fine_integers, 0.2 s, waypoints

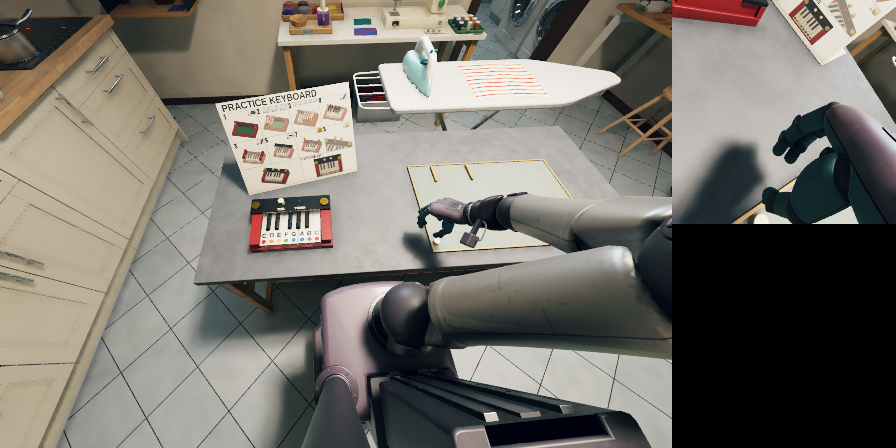R 303 -154 86, -1 2 -100, 80 59 1, 32, tips 15 23 124, 23 70 125, 6 70 126, -10 40 66, -21 39 60. Base. Head -4 60. Camera 7 147 667, 50 -4 -87, -8 -100 0
30311,-15365,8558,-14104,-27936,-199,3195,1491,2307,12443,2316,6982,12535,596,7023,12562,-985,3991,6583,-2107,3859,5962,0,0,0,-774,10476

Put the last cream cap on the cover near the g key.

29209,-19102,7939,-13385,-28323,-78,3190,1526,2348,12445,2314,6987,12537,594,7028,12559,-989,3997,6601,-2090,3869,5917,-5,15,2,-778,10477
